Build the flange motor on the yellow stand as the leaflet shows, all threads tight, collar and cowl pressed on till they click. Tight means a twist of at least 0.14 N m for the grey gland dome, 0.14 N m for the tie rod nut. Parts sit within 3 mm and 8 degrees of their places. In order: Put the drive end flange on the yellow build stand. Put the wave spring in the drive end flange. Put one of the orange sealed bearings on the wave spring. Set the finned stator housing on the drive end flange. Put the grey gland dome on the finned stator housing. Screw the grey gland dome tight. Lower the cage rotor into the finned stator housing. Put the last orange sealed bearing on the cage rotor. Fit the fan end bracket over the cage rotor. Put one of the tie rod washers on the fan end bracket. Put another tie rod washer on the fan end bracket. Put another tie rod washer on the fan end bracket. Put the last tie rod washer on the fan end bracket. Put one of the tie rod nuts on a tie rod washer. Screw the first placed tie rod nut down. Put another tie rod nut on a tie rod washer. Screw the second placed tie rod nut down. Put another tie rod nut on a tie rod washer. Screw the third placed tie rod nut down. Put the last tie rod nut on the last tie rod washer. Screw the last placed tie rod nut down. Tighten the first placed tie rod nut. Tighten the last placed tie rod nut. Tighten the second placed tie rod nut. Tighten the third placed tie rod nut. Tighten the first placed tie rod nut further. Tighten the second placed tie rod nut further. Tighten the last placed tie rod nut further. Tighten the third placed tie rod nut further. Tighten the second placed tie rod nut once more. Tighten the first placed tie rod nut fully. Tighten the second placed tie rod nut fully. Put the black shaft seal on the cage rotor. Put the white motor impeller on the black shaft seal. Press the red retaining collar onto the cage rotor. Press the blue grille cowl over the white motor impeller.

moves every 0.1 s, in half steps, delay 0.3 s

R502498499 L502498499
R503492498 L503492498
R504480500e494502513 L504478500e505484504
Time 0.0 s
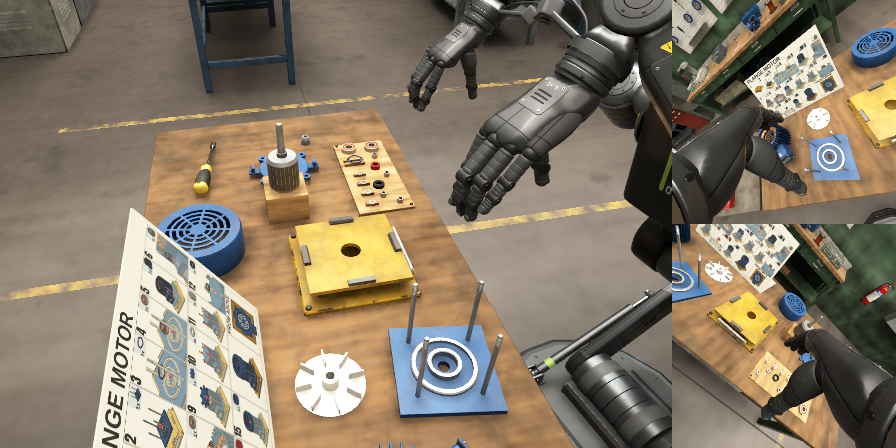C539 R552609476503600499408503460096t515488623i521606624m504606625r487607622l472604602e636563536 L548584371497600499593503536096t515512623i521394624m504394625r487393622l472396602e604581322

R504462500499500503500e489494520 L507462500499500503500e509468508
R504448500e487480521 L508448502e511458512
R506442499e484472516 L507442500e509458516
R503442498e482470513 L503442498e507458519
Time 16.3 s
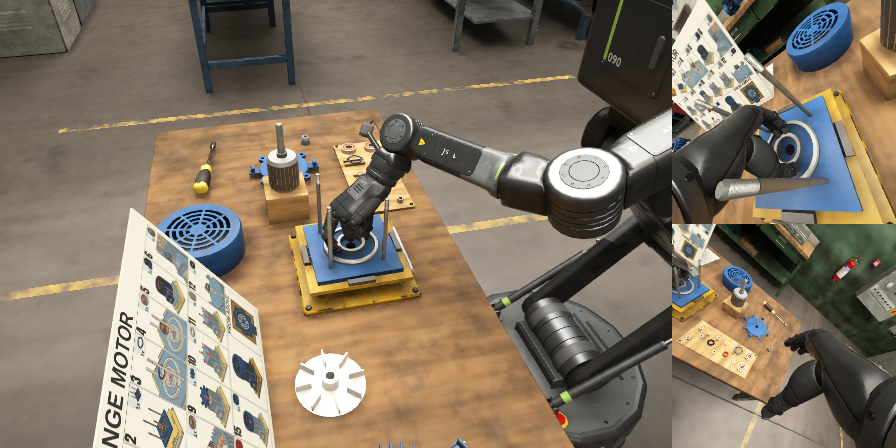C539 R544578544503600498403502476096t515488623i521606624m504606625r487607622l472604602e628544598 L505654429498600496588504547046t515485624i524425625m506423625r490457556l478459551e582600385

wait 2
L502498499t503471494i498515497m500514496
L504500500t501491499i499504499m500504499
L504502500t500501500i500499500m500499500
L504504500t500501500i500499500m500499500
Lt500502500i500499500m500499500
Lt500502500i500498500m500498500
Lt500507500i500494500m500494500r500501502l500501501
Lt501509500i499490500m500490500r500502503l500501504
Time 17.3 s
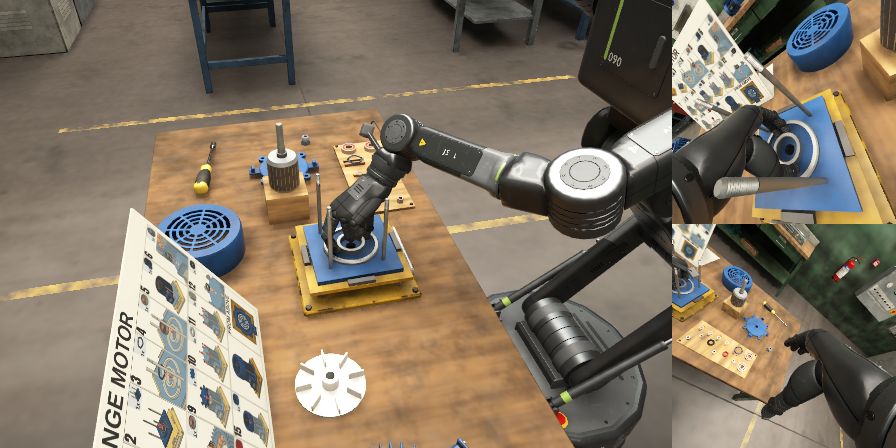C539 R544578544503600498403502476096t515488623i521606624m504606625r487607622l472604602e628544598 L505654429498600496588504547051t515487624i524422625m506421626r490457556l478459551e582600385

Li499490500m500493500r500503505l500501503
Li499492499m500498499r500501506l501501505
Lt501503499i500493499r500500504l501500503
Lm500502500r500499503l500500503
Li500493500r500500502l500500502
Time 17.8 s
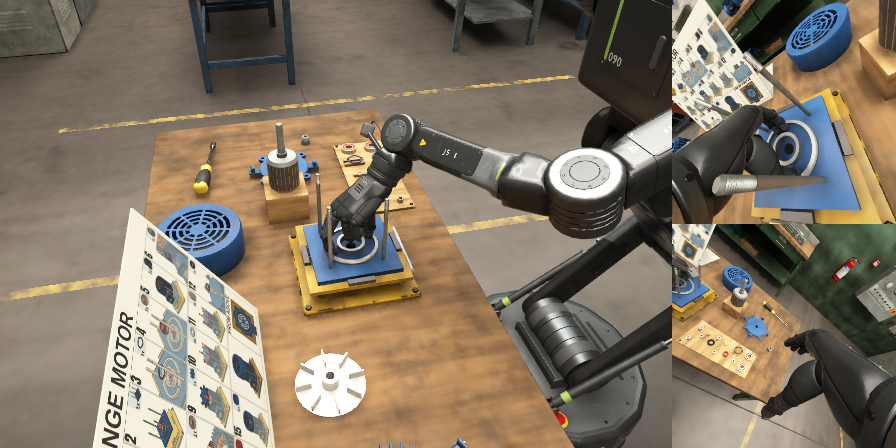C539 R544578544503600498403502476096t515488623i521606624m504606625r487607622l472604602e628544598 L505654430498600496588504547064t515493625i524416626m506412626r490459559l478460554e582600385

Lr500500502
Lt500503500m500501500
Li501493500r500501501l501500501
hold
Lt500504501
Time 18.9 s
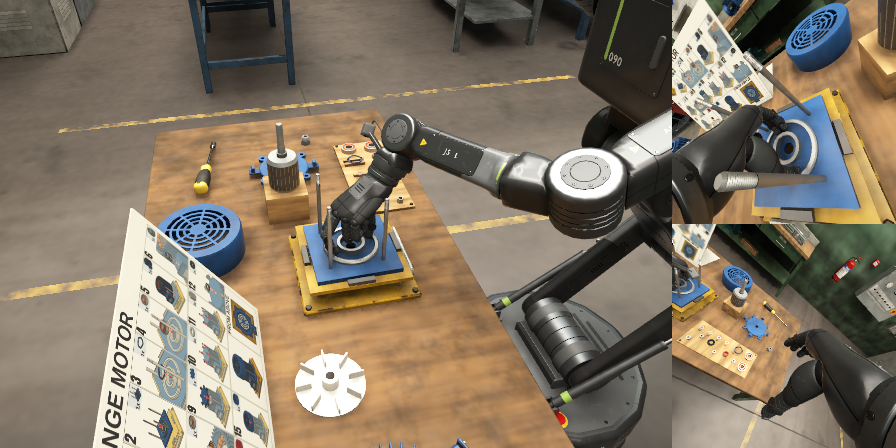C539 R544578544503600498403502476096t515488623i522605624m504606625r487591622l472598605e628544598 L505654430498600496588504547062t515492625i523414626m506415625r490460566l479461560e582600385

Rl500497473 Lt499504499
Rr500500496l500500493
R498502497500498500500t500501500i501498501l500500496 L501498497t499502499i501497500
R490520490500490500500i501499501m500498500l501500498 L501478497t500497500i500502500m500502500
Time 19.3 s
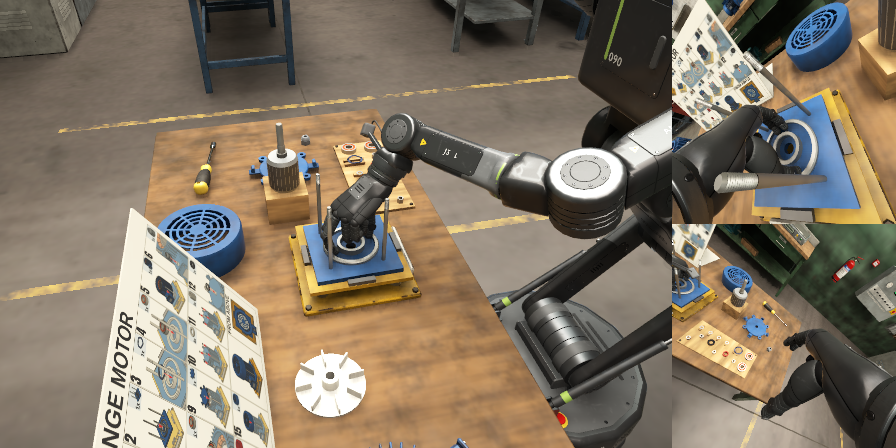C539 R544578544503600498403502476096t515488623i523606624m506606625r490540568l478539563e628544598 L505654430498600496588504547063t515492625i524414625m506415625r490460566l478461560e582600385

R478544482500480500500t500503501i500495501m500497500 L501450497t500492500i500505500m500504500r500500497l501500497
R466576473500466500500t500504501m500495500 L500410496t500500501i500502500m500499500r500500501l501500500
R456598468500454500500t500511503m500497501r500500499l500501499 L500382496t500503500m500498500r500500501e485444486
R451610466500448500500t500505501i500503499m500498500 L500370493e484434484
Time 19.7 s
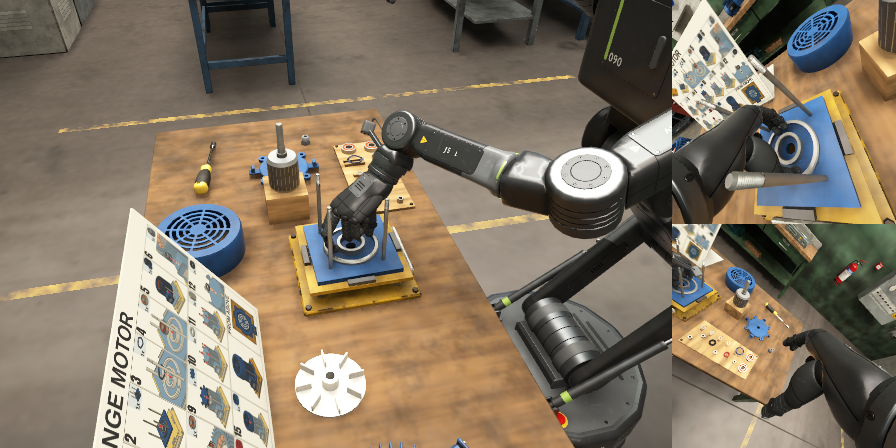C539 R543581543503600498404502471096t515489623i524604625m506605625r490540566l479539560e627546598 L505652430498600495588504547061t515491624i524414625m506416625r490460566l478461560e582599385

R449616467500444500500t500504500i501499498m500495500 L504372484500504500500
R450616469501444502500i501496498m500491499 L516386459499514498500
R449620467501444502500t500504499m500494499r500500501l500500501 L526398429500524500500
R450622464501444502500t500508499m501495500 L536430394502532499500
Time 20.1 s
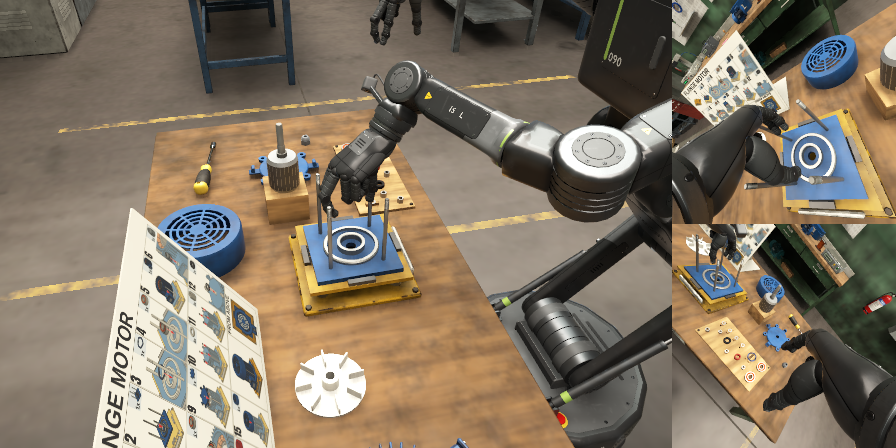C539 R534602536504600499418503442087t515497625i523597627m506601626r490540566l479539559e615559600 L505629429497600496588504547062t515492624i524415625m506415625r490460566l479461560e580589382

R453622462501444502500t500506500i500495500m501495501 L541468375503538498500e577490382
R454618464501444502500t500505500i500494500m500494500 L542492368503540498500e593496384
R453616467501444502500t500506500i500491500m500492500 L540498373503542501500e598496397
R454612471501446502500t500505500m500495500 L539500371503542501500
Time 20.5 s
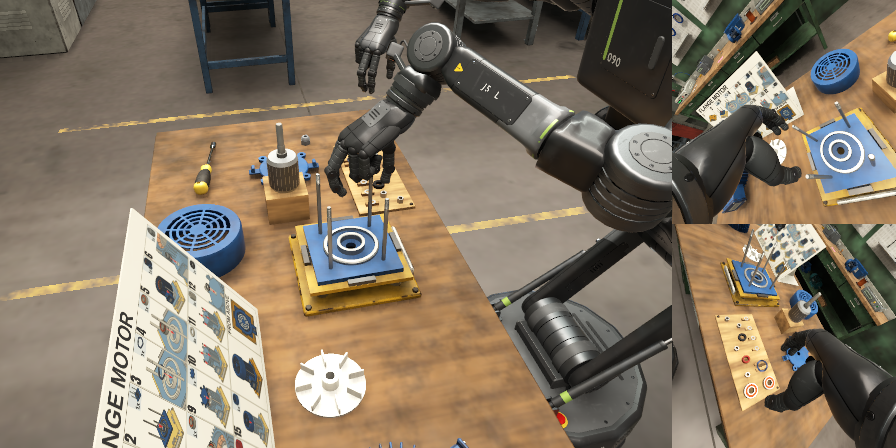C539 R523627530504600501447503415075t515503624i524592625m506593625r490540566l478539560e601585594 L511611413497600496595504530063t515492624i524415625m506415625r490460566l479461560e585581367

R460598475501452502500t500504500i500494500m500495500 L537500375502540499500
R469572479501464502500t500504500i500495500m500495500 L534498374502538499500
R481546483501476502500t500504500m500495500 L533500384502536499500
R491520492t500504500m500496500 L529498414503526501500
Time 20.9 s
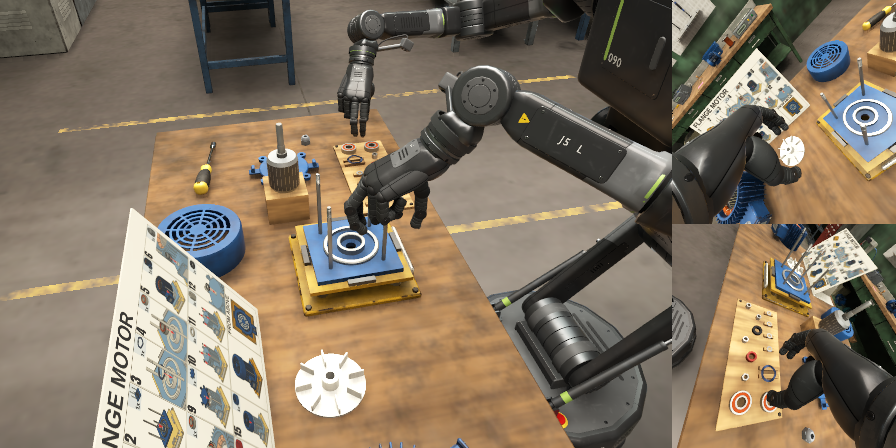C539 R513653523504600502488503401059t515509624i524582625m506585625r490540566l478539560e584606575 L519611383497600499600503497063t515492624i524415625m506415625r490460566l479461560e610581342

Rt500504500i500498500r500500499l501500499 L522496446502518499500
Rt500512499i499494500m500494499r500500497l501500498 L512496477
Rt500502500i500499500m500498500r500500499l501500500
Rt500498500i500502500m500501500r500500501
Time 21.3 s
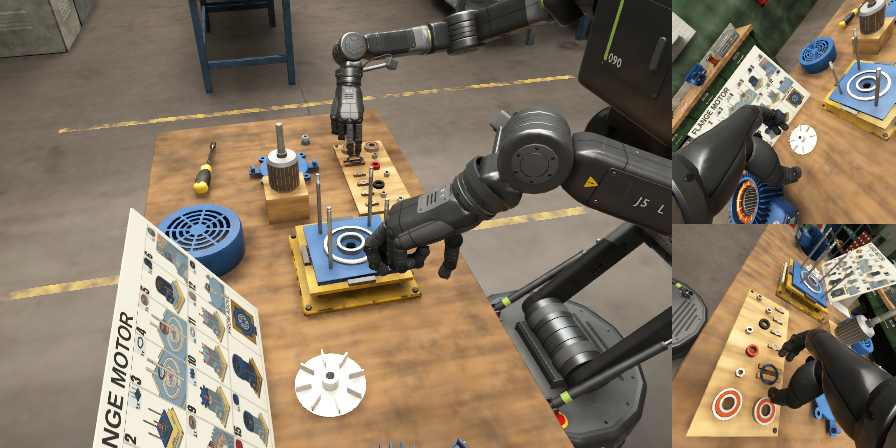C539 R510660520503600503498503400051t515513624i524579625m506580625r490540566l478539560e580609569 L525611366496600501598504479063t515492624i524415625m506415625r490460566l479461560e620580336

Rl500500501 L500498500
hold
Rt500499500
L503498501
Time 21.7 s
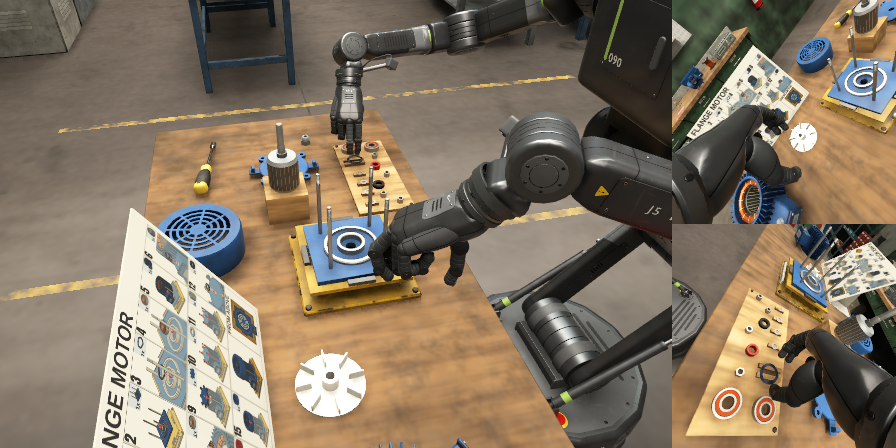C539 R510660520503600503498503400046t515516624i524578625m506578625r490540566l479539559e580609569 L525611364497600501597503477063t515492624i524415625m506415625r490460566l479461560e622580336

hold
R501496502
L504500502
R503496501
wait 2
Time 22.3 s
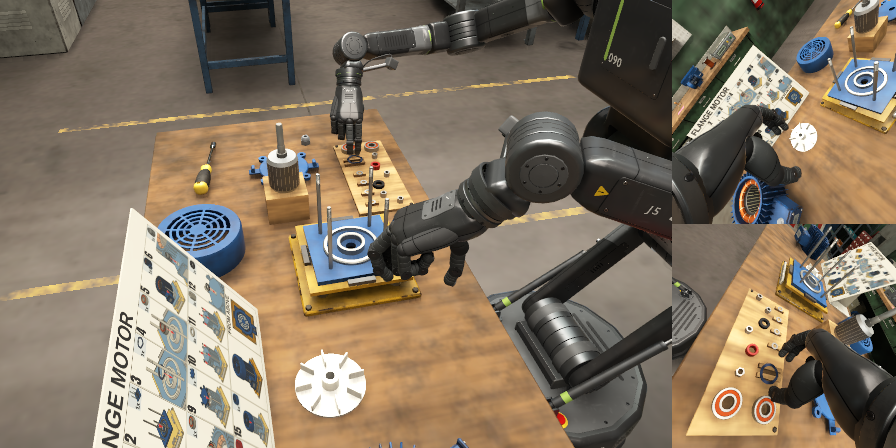C539 R510660520503600503498503400049t515515624i524579625m506579625r490540566l479539560e580609569 L525611364497600501597503477063t515492624i524415625m506415625r490460566l479461560e622580336

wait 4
R502512496
R503526494
R503538494
R503536498
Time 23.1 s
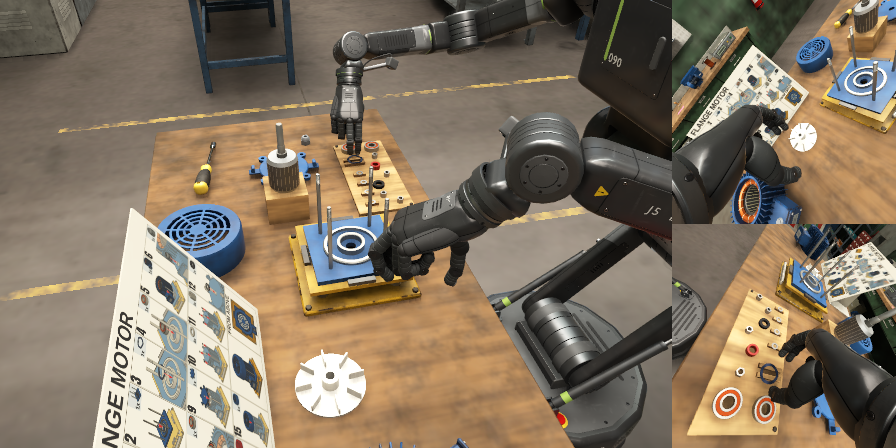C539 R510660520503600503498503400049t515515624i524579625m506579625r490540566l479539560e580609569 L526611364497600501597503477063t515492624i524415625m506415625r490460566l479461560e622580336

R503530498
R504520500
hold
R503502501
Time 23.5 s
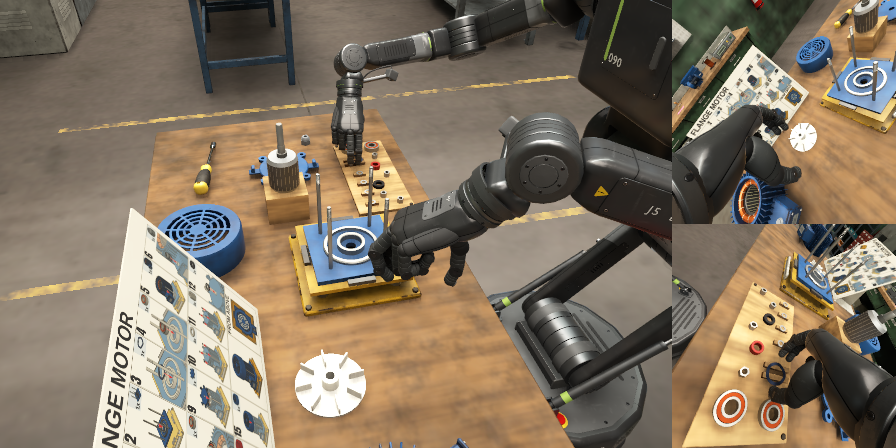C539 R510667519503600503498503400049t515515624i524579625m506579625r490540566l479539560e581611567 L525611364497600501597503477063t515492624i524415625m506415625r490460566l479461560e622580336

hold
Rt500505500i500495500m500495500
hold
Rt500505500i500495500m500495500
Rt500504500i500495500m500495500
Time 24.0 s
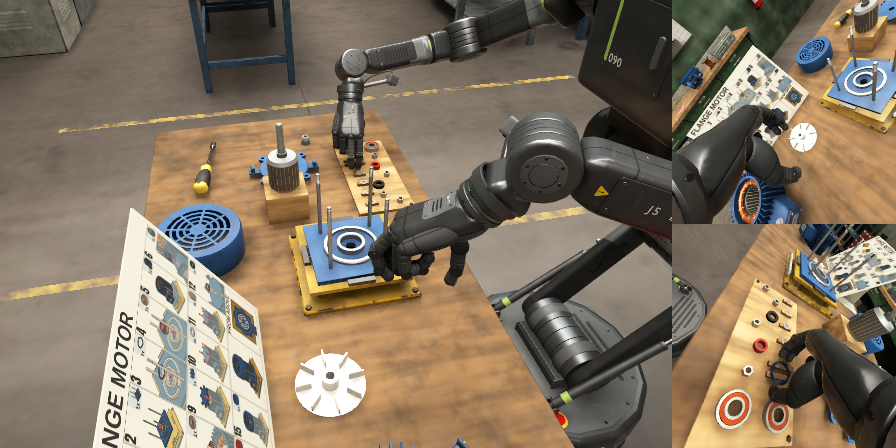C539 R511669519503600503498503400049t515515624i524579625m506579625r490540566l479539560e581612567 L526611364497600501597503477063t515492624i524415625m506415625r490460566l479461560e622580336

Rt500504500i500495500m500495500
Rt500504500
Rt500501500i499500500m500499500
Rt500506499i499499500m500498499r500500498l500500499
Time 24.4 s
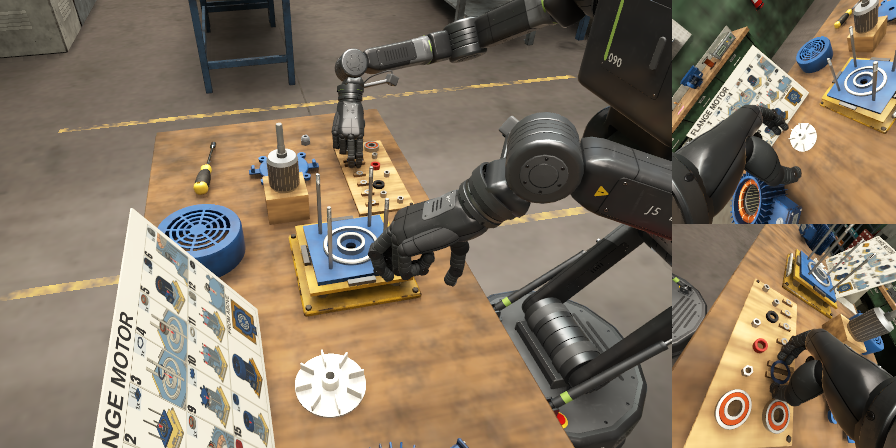C539 R511669519503600503498503400037t515520624i524572625m506572625r490540566l479539560e581612567 L526611364497600501597503477063t515492624i524415625m506415625r490460566l479461560e622580336

Rt500508498i499497499m500497498r500500497l501500497
Rm500497499
Rt500508499i500495499m500495499r500500497
Rr500500497l501500498
Rl500500498
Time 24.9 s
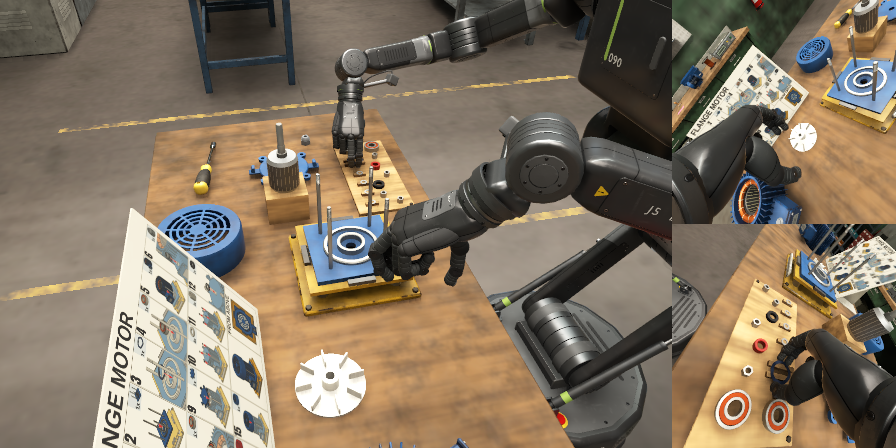C539 R511669519503600503498503400034t515522624i523571625m506571625r490540564l479539558e581612567 L526611364497600501597503477063t515492624i524415625m506415625r490460566l479461560e622580336

Rr500500497l500500498
Rl500500498
Rt501509498r500501497l500501498
hold
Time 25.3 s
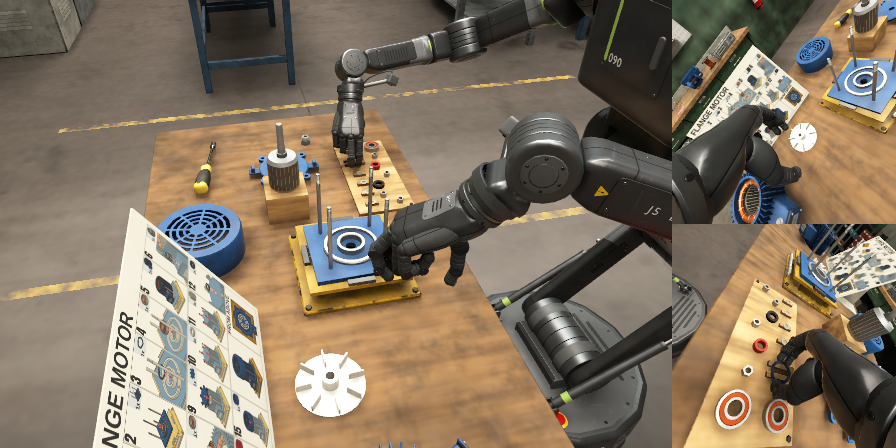C539 R511669519503600503498503400034t515522624i524570625m506571625r490540561l479539555e581612567 L526611364497600501597503477063t515492624i524415625m506415625r490460566l479461560e622580336

R502492499r500501498l500501498
R502480499
R500470500
R500468500r500501499l500501499
R499474498
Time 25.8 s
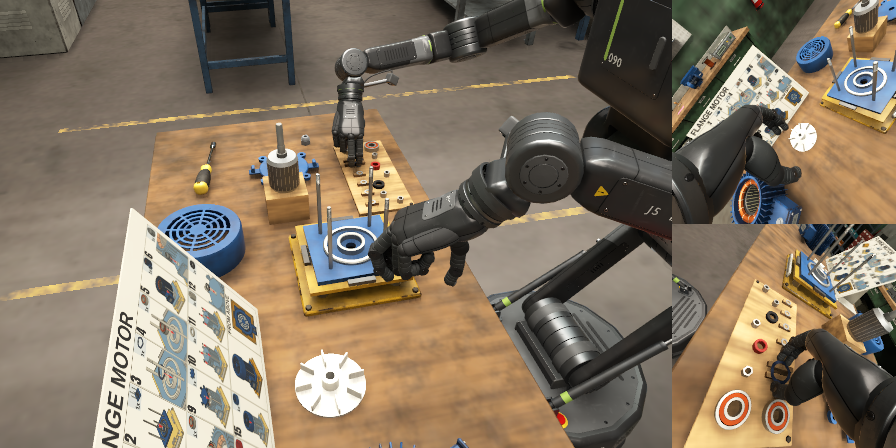C539 R511668519503600503498503400033t515522624i524570625m506571625r490541557l478541552e581612567 L526611364497600501597503477063t515492624i524415625m506415625r490460566l479461560e622580336

hold
Rr499501499
R503498501
hold
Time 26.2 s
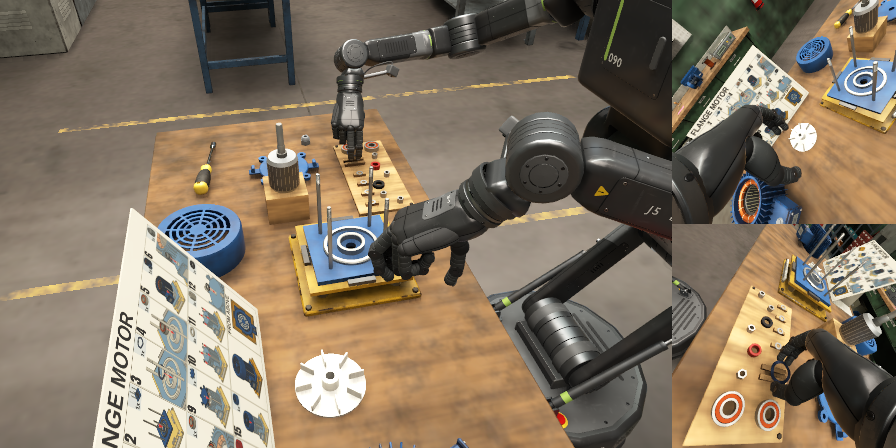C539 R510663519503600503498503400033t515522624i524570625m506571625r490542557l478542551e580610568 L526611364497600501597503477063t515492624i524415625m506415625r490460566l479461560e622580336

R502484496
R501462490
R500440472e489480504
R501430449
R499432427
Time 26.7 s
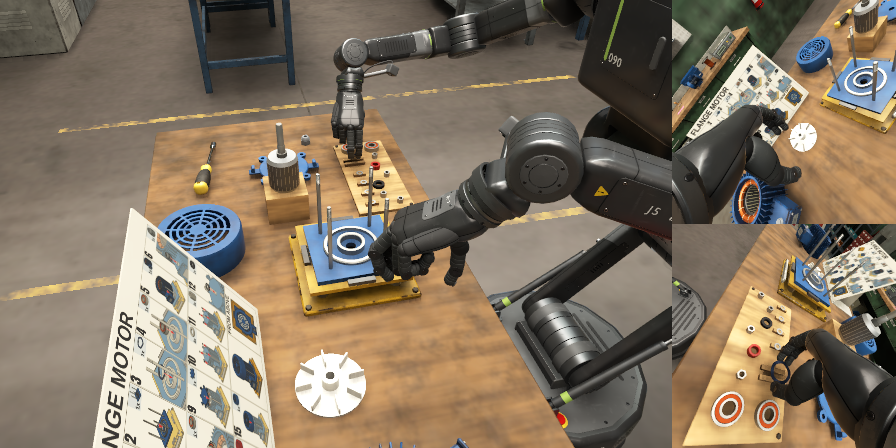C539 R510661518503600503498503400033t515522624i524570625m506571625r490542556l478542551e580610568 L526611364497600501597503477063t515492624i524415625m506415625r490460566l479461560e622580336

R496436412
R493440400
R492440389
R493436379
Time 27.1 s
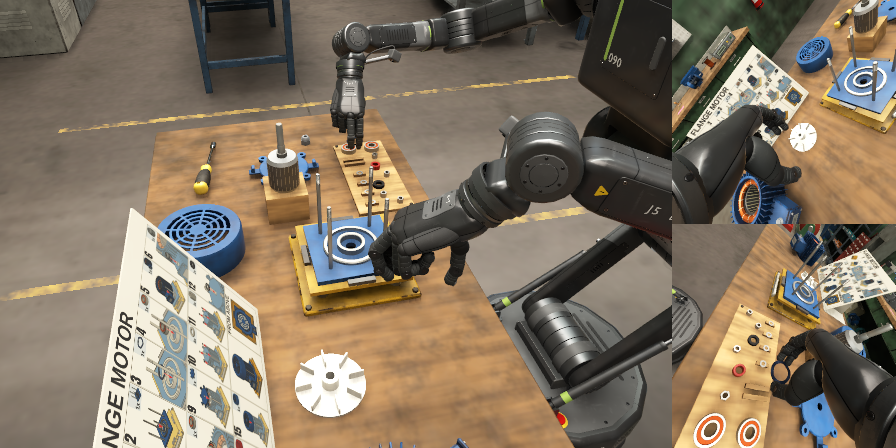C539 R510650509503600503498503400033t515522624i524570625m506571625r490542556l478542551e577607567 L526611364497600501597503477063t515492624i524415625m506415625r490460566l479461560e622580336

R494430374
R494428374
R493428372498502501500
R496432373
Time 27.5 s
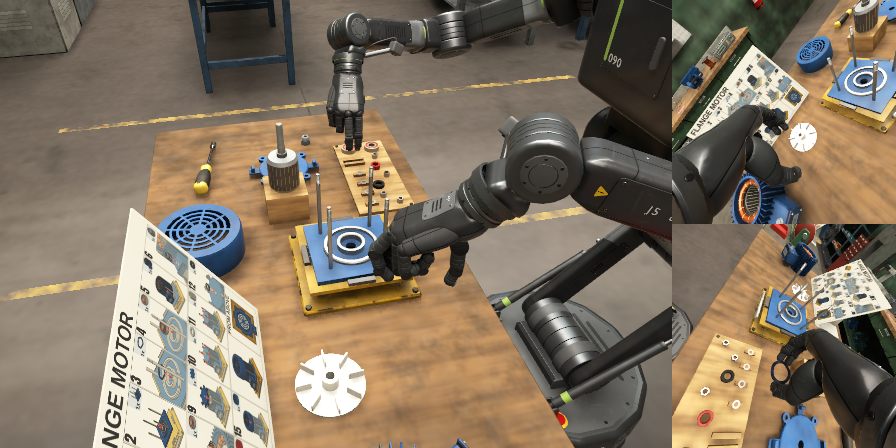C539 R508638487503600503498503400033t515522624i524570625m506571625r490542556l478542551e567605555 L525611364497600501597503477063t515492624i524415625m506415625r490460566l479461560e622580336

R498434372
R496442373e468448396
R492452371
R495490383
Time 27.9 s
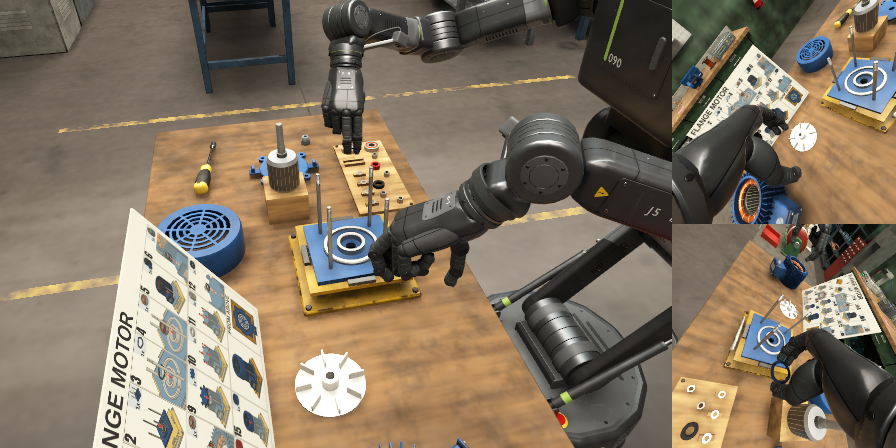C539 R507622457503600503497503400033t515522624i524570625m506571625r490542556l478542551e556597531 L526611364497600501597503477063t515492624i524415625m506415625r490460566l479461560e622580336

R499548410 L501498502
R500592447
R499608478
R499610498
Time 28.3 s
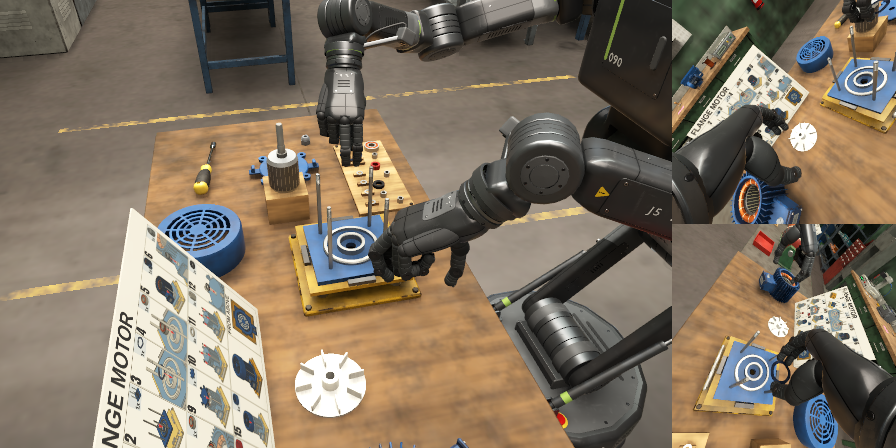C539 R506615434503600503497503400033t515522624i524570625m506571625r490542556l478542551e553590514 L526611364497600501597503477063t515492624i524415625m506415625r490460566l479461560e622580336

R502608503
R504592502
R504572502
R502546503
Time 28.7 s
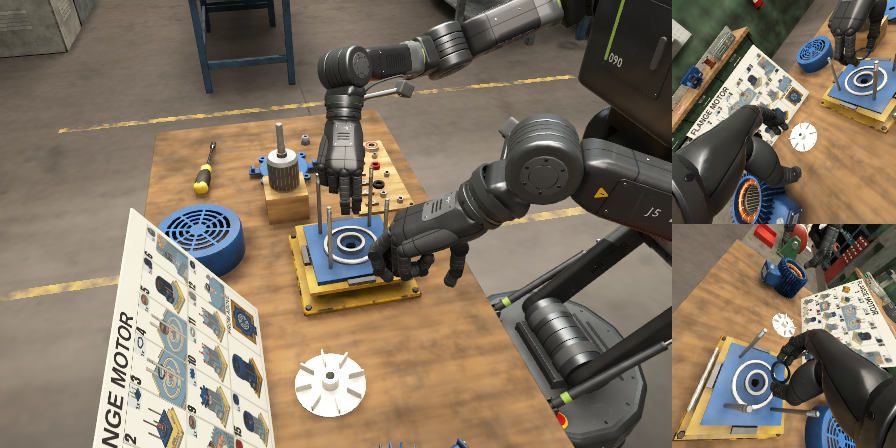C539 R505639427503600503497503400033t515522624i524570625m506571625r490542556l478542551e557600507 L525611364497600501597503477063t515492624i524415625m506415625r490460566l479461560e622580336

R502522503
hold
hold
hold
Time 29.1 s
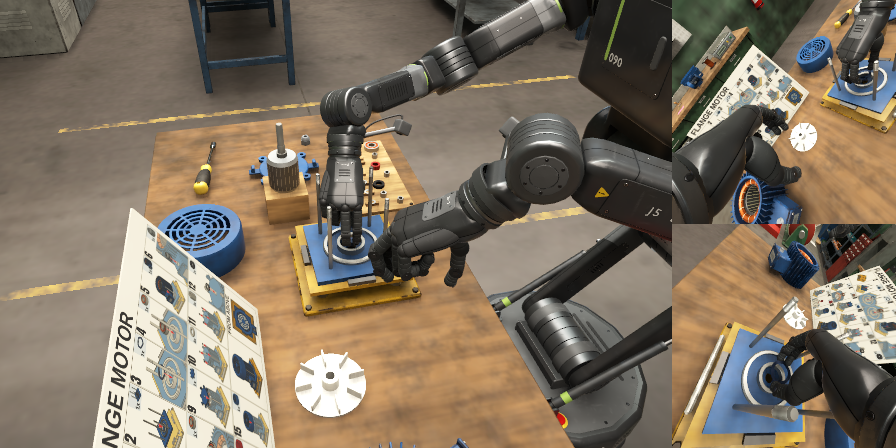C539 R506652427503600503497503400033t515522624i524570625m506571625r490542556l478542551e559604506 L525611364497600501597503477063t515492624i524415625m506415625r490460566l479461560e622580336

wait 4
R500508504
R498516508
R500514507
hold
hold
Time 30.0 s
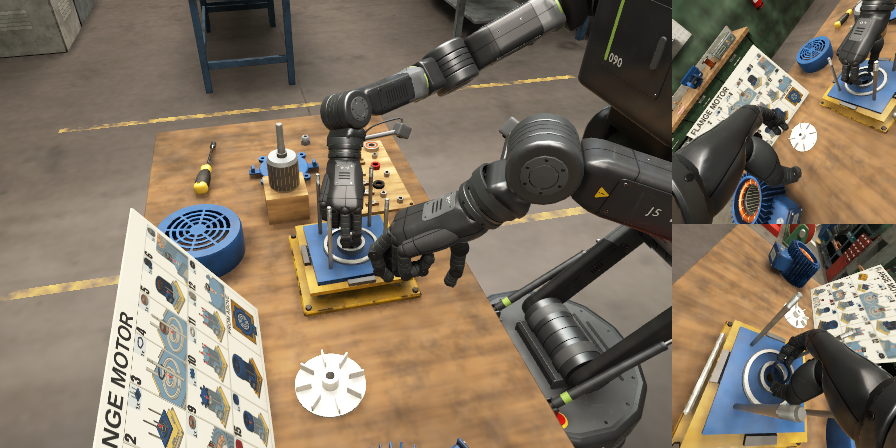C539 R505654427503600503497503400033t515522624i524570625m506571625r490542556l478542551e560605505 L525611364497600501597503477063t515492624i524415625m506415625r490460566l479461560e622580336

Rt500506499i500497500m500496499
Rt500502500i500499500m500499500
Rt500499500i500501500m500501500
Rt500499500i500502500
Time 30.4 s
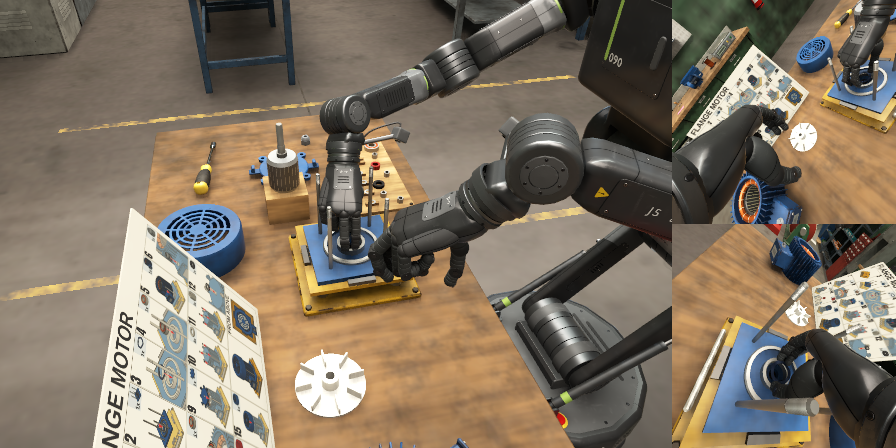C539 R505655427503600502497503400033t515522624i524570625m506571625r490542556l478542551e560605506 L525611364497600501597503477063t515492624i524415625m506415625r490460566l479461560e622580336

Rt500498500i500502500m500502500
Rt500498500i500503500m500503500
Rt500496500i500504500m500505500
Rt500497500
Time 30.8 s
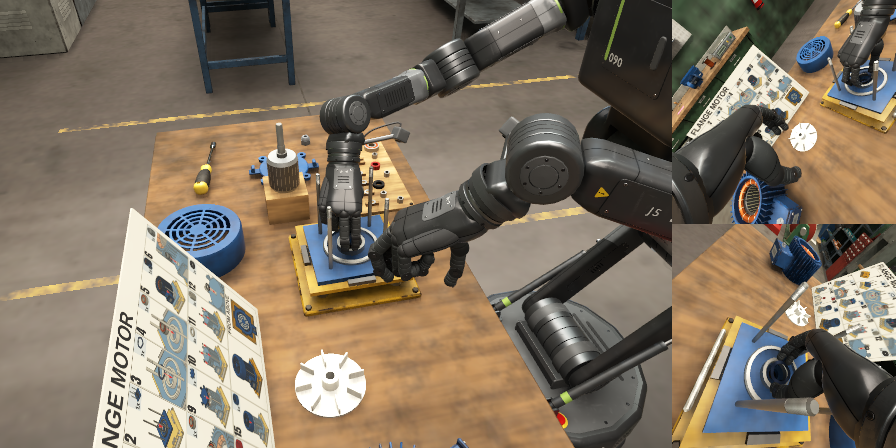C539 R505655428503600502497503400037t515520624i524572625m506572625r490542556l478542551e560605506 L525611364497600501597503477063t515492624i524415625m506415625r490460566l479461560e622580336

Ri500503500r500500501
Rr500498503l500500503
Rr500498506l500499504
Rr500499504l501497504
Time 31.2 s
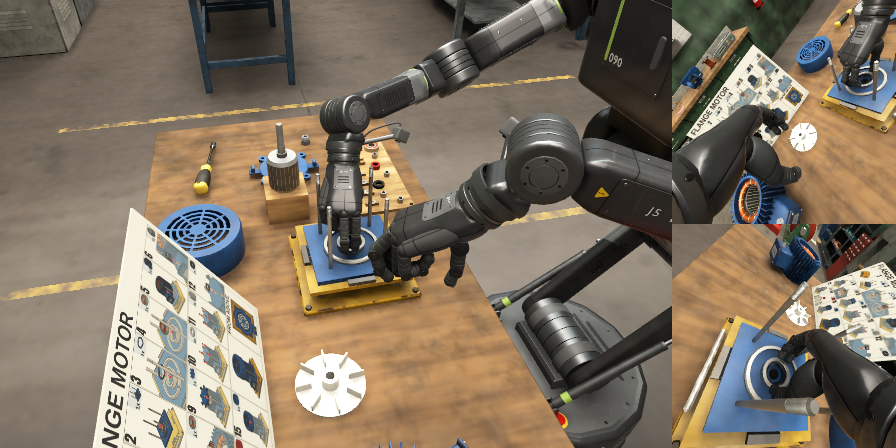C539 R505655428503600503497503400045t515517624i524576625m506577625r490542556l478542551e560605506 L525611364497600501597503477063t515492624i524415625m506415625r490460566l479461560e622580336

Rr500500503l501498504
Rr500500502l500500503
Rl500500503
Rr500500502
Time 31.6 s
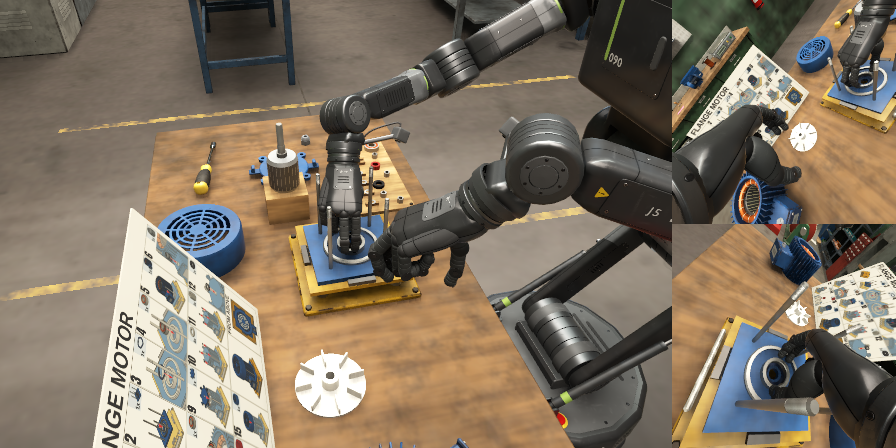C539 R505655428503600502497503400046t515516624i524577625m506577625r490541561l478539556e560605506 L525611364497600501597503477063t515492624i524415625m506415625r490460566l479461560e622580336

Rr500500502
R501494502r500500502l501500501
R501474502r500500502
R501448502
R503408505500502500500e480466518
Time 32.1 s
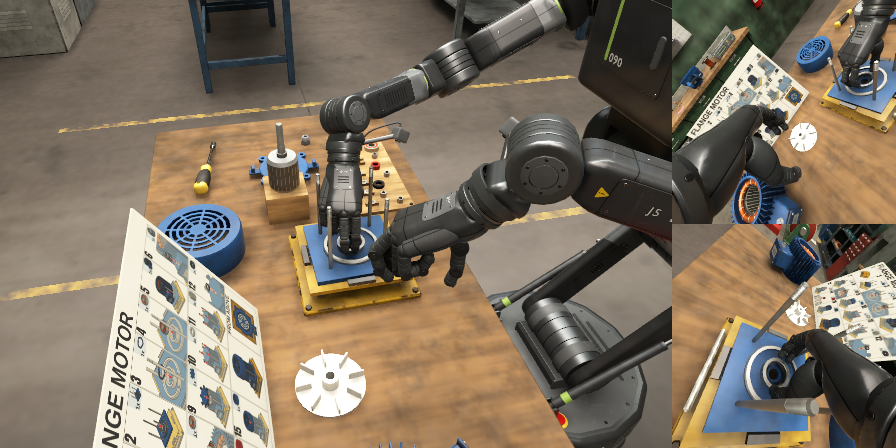C539 R505655427503600502497503400046t515516624i524577625m506577625r490540564l478539559e560605505 L525611364497600501597503477063t515492624i524415625m506415625r490460566l479461560e622580336

R505380513500504500500i500501500e475456528
R504376539500516500500
R506402566500532500500t500499500m500501500
R503450597500548500500
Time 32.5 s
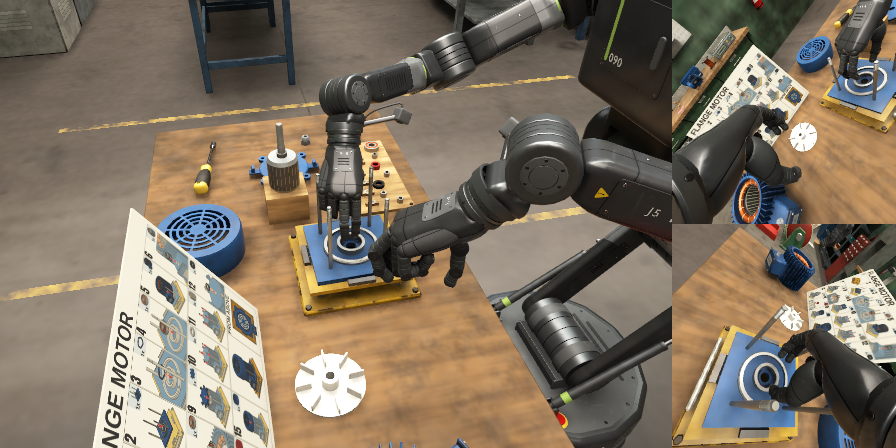C539 R505642428502600502496503400046t515516624i524577625m506577625r490540566l479539559e558602507 L525612364497600501597503477063t515492624i524415625m506415625r490460566l479461560e622580336

R503498618499558498500
R501536631499564498500
R502550632499564498500i500501500m500501500
R508552629501564497500
